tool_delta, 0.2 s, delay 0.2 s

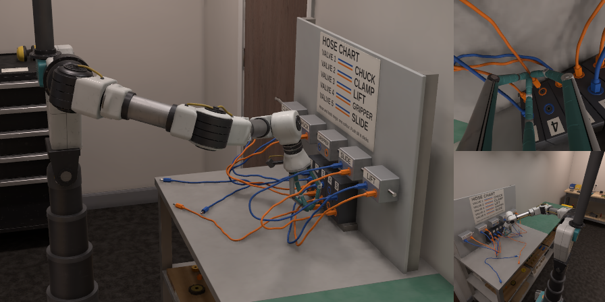R 258 969 2134, 26 96 8, 66 -24 71, 2, tips 0 -6 199, 9 4 197, -5 2 198. Base. Camera 1025, 0 34 94, 100 -1 0

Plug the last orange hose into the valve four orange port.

R495512503500500500498t500504499i486493494m505498498 B500500500
